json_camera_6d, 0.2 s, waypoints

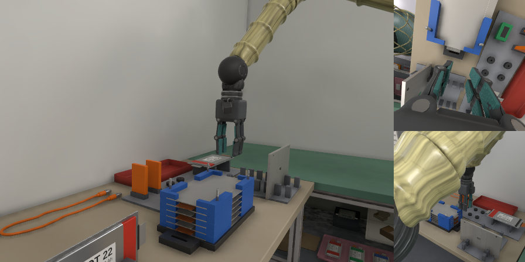R 99 53 808, -3 99 13, -84 -9 53, 40. Base. Camera 1130, 3 -99 -13
{"arm": {"position": [0.099, 0.053, 0.808], "rotation": [-0.534, 0.091, -0.840, -0.845, -0.091, 0.527], "gripper": 0.040}, "base": [0.000, 0.000, 0.000]}

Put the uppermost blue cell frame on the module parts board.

{"arm": {"position": [0.106, 0.055, 0.756], "rotation": [-0.526, 0.091, -0.846, -0.850, -0.089, 0.519], "gripper": 0.040}, "base": [0.000, 0.000, 0.000]}
